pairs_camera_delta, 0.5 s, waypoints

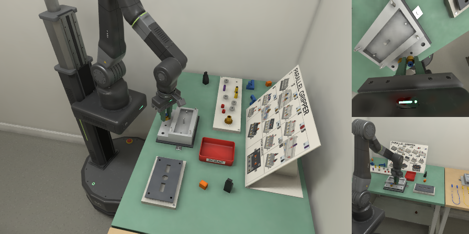R -41 -2 1017, -5 69 73, -73 47 -49, 20. Base. Camera 774, -1 -73 -68

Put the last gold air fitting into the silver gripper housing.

position x=-2 y=+16 z=+12 rotation rx=-0.3 ry=-1.3 rz=-0.8 grip=-20 | base forward=+0 left=+0 turn_left=+0.0
